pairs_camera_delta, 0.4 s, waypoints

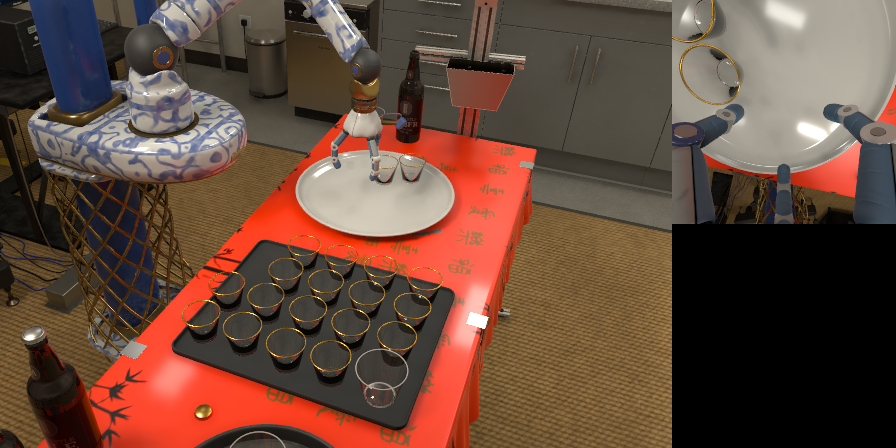R 63 -147 1507, -1 82 58, -55 47 -68, 100, tips 0 -58 146, 50 29 146, -50 29 147. Base. Camera 865, 1 -81 -58

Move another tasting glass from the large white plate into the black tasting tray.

position x=+64 y=-41 z=+78 rotation rx=+0.4 ry=+1.0 rz=+0.2 grip=+1 thumb thumb_x=+0 thumb_y=+0 thumb_z=+0 index index_x=+0 index_y=+0 index_z=+0 middle middle_x=+0 middle_y=+1 middle_z=-1
